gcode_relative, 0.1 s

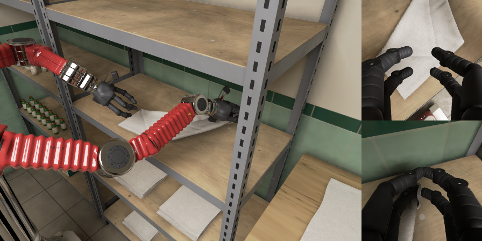R 831 -509 1014, 85 -28 -45, -31 -95 0, 0, tips 18 -2 147, 18 7 148, -18 4 146, -18 -9 149. L 543 -206 1050, 59 -45 -67, -60 -80 0, 27, tips 18 22 146, 18 -22 147, -18 -22 147, -18 22 147. Camera 36 -890 1580, 62 53 -58, 65 -76 0

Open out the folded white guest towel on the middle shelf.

T2 G91 G1 X8.0 Y-13.2 Z-9.2 A0.1 B0.0 C0.3 S27.6
